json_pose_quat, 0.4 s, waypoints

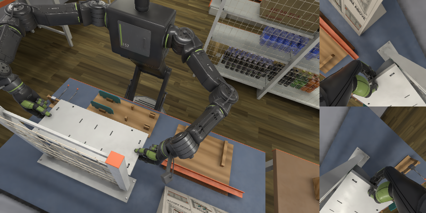R 547 -179 990, 1 92 -39, 5 -39 -92, 7, tips 14 37 124, 22 59 126, 6 59 125, -10 43 56, -22 42 51. L 541 229 989, 2 -92 -40, -3 -40 92, 7, tips 15 -35 124, 24 -57 126, 4 -57 125, -10 -43 56, -22 -41 51. Base. Camera 734 313 1632, -55 -11 -83, -36 93 11
{"right": {"position": [0.547, -0.179, 0.990], "rotation": [0.553, -0.833, -0.017, -0.016], "gripper": 0.007, "thumb": [0.014, 0.037, 0.124], "index": [0.022, 0.059, 0.126], "middle": [0.006, 0.059, 0.125], "ring": [-0.010, 0.043, 0.056], "little": [-0.022, 0.042, 0.051]}, "left": {"position": [0.541, 0.229, 0.989], "rotation": [0.548, 0.836, -0.004, 0.017], "gripper": 0.007, "thumb": [0.015, -0.035, 0.124], "index": [0.024, -0.057, 0.126], "middle": [0.004, -0.057, 0.125], "ring": [-0.010, -0.043, 0.056], "little": [-0.022, -0.041, 0.051]}, "base": [0.000, 0.000, 0.000]}

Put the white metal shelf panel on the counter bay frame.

{"right": {"position": [0.547, -0.178, 0.989], "rotation": [0.553, -0.833, -0.016, -0.015], "gripper": 0.015, "thumb": [0.014, 0.032, 0.124], "index": [0.022, 0.064, 0.126], "middle": [0.006, 0.064, 0.126], "ring": [-0.010, 0.042, 0.056], "little": [-0.021, 0.041, 0.052]}, "left": {"position": [0.540, 0.229, 0.989], "rotation": [0.548, 0.837, -0.004, 0.017], "gripper": 0.015, "thumb": [0.015, -0.031, 0.124], "index": [0.024, -0.062, 0.126], "middle": [0.005, -0.062, 0.126], "little": [-0.021, -0.041, 0.051]}}
